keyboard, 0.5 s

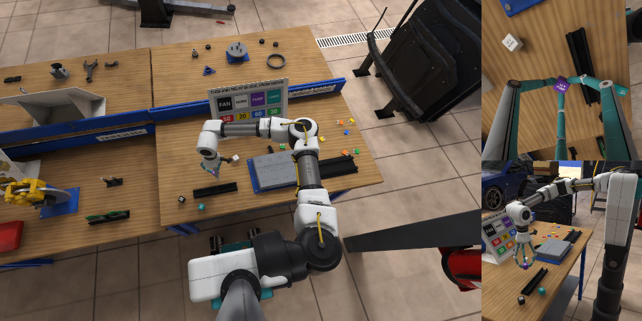R -130 1055 406, 0 100 -1, -62 -1 -78, 26, tips 0 -18 197, 18 9 198, -18 9 199. Base. Camera 1135, 0 91 41, 100 0 0

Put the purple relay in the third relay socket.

> d81 r15 w22 q35 x15 index -1 0 0 middle 0 1 0
